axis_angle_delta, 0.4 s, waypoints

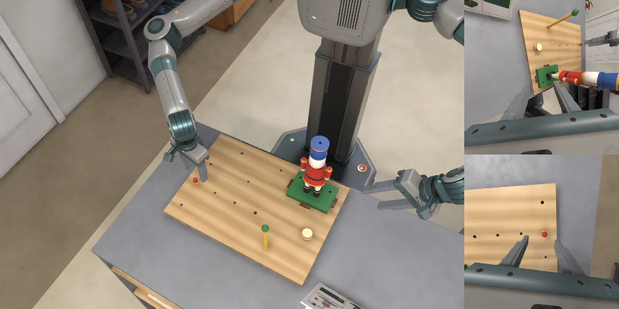R 658 -232 938, -1 0 -100, -21 -98 0, 67. L 539 322 1044, 0 -64 -77, 1 -77 64, 61. Base. Camera 1194 330 2101, -46 -34 -82, -51 86 -7

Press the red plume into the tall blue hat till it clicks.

right position: 0.5 -0.9 -1.1; rotation: -0.12 -0.23 -0.97 2.6
left position: 0.0 0.0 0.0
base: 0.0 0.0 0.0
